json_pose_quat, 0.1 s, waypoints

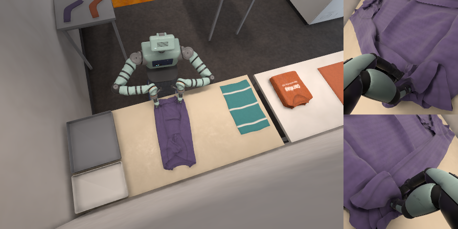R 466 -109 27, -18 -2 -98, 98 13 -18, 0, tips 15 37 103, 18 50 106, 2 48 105. L 456 101 28, -18 2 -98, -98 8 18, 0, tips 16 -37 102, 19 -51 106, 4 -48 105. Base. Camera 1085 -116 1430, -33 8 -94, 17 98 3
{"right": {"position": [0.466, -0.109, 0.027], "rotation": [0.060, -0.658, -0.748, 0.069], "gripper": 0.000, "thumb": [0.015, 0.037, 0.103], "index": [0.018, 0.050, 0.106], "middle": [0.002, 0.048, 0.105]}, "left": {"position": [0.456, 0.101, 0.028], "rotation": [0.060, 0.675, -0.732, -0.068], "gripper": 0.000, "thumb": [0.016, -0.037, 0.102], "index": [0.019, -0.051, 0.106], "middle": [0.004, -0.048, 0.105]}, "base": [0.000, 0.000, 0.000]}

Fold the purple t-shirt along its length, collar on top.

{"right": {"position": [0.462, -0.108, 0.027], "rotation": [0.044, -0.656, -0.752, 0.048], "thumb": [0.018, 0.065, 0.086], "index": [0.016, 0.025, 0.093], "middle": [0.004, 0.036, 0.099]}, "left": {"position": [0.448, 0.101, 0.027], "rotation": [0.040, 0.676, -0.734, -0.045], "thumb": [0.013, -0.035, 0.102], "index": [0.018, -0.046, 0.104], "middle": [0.003, -0.048, 0.104]}, "base": [-0.001, 0.000, 0.000]}
